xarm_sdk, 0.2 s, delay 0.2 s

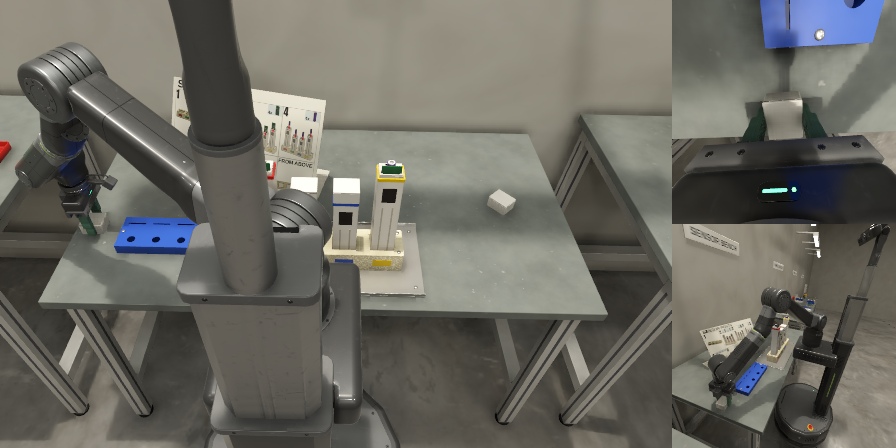R 408 545 17, 0 0 -100, -100 -5 0, 46. Base. Camera -457 -77 926, 70 0 -72, 2 -100 2
arm.set_servo_cartesian([407.6, 544.6, 16.9, -180.0, 0.1, -87.4])
arm.set_gripper_position(357)
base.move(0.0, 0.0, 0.0)

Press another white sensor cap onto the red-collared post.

arm.set_servo_cartesian([407.2, 539.4, 30.2, -180.0, 0.1, -87.4])
arm.set_gripper_position(281)
base.move(-0.1, 0.0, 0.0)
